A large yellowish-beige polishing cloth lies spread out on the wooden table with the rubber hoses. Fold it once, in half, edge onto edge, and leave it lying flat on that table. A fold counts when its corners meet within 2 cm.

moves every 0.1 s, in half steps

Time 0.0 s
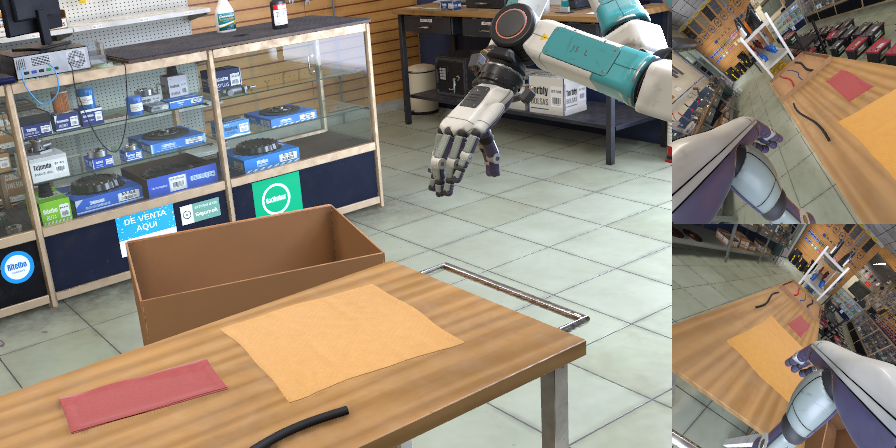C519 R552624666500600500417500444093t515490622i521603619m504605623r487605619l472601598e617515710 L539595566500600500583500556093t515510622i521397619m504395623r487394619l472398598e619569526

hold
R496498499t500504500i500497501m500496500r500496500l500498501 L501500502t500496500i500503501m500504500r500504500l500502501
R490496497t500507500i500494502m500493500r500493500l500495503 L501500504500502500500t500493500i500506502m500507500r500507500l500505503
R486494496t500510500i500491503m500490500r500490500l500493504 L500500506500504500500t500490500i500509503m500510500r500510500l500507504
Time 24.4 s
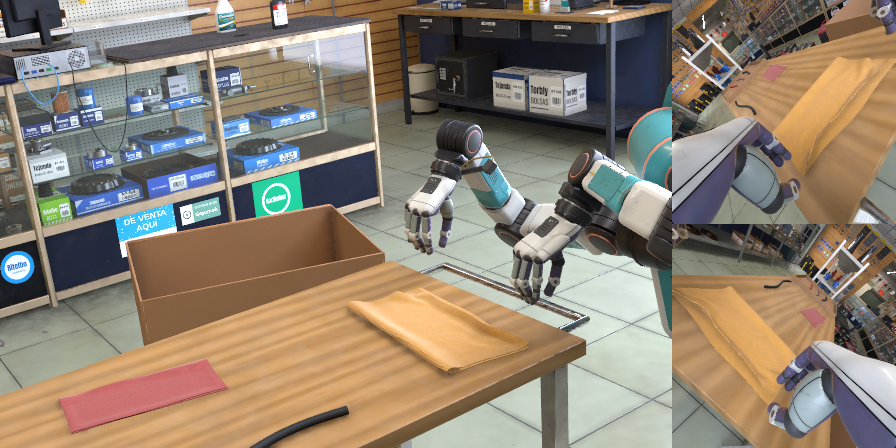C519 R534657670501600500424500436026t515527622i521568623m504568623r488568620l472571608e587671725 L571658602500600499597500524026t515473622i521432623m504432623r487431619l473430608e609610526

R496488499
L500498500
hold
hold
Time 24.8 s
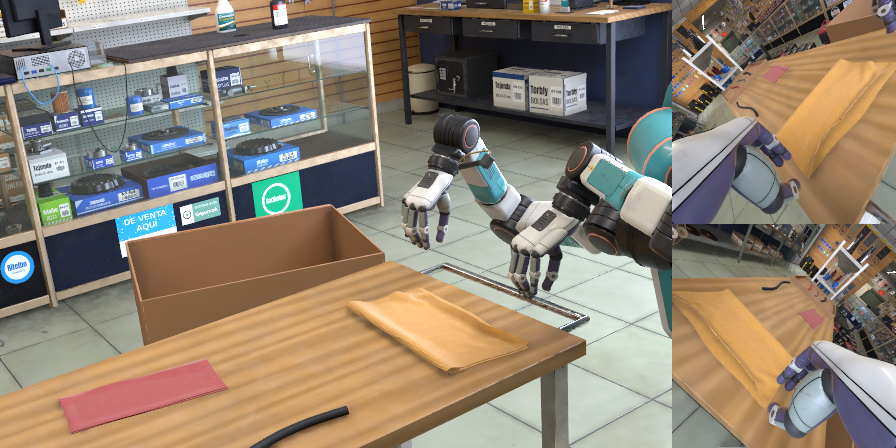C519 R533656670501600500423500436026t515527622i521568623m504568623r488568620l472571608e586670724 L570656601500600499597500524026t515473622i521432623m504432623r487431619l473430608e609609526

hold
hold
hold
hold
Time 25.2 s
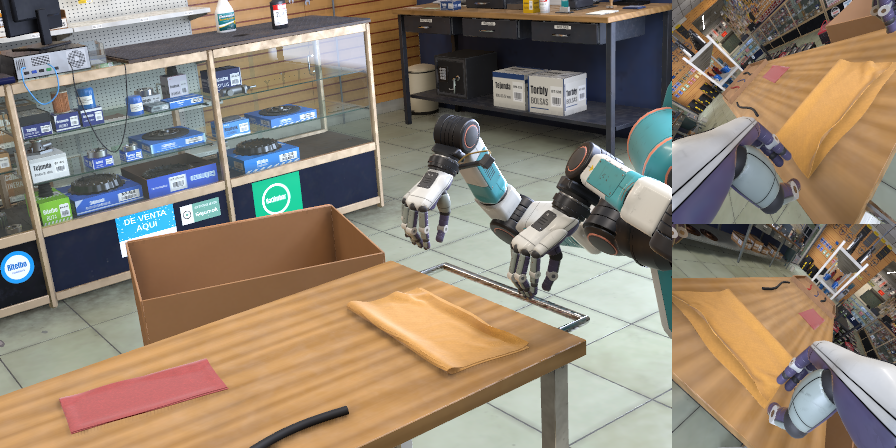C519 R533656670501600500423500436026t515527622i521568623m504568623r488568620l472571608e586670724 L570656601500600499597500524026t515473622i521432623m504432623r487431619l473430608e609609526

done
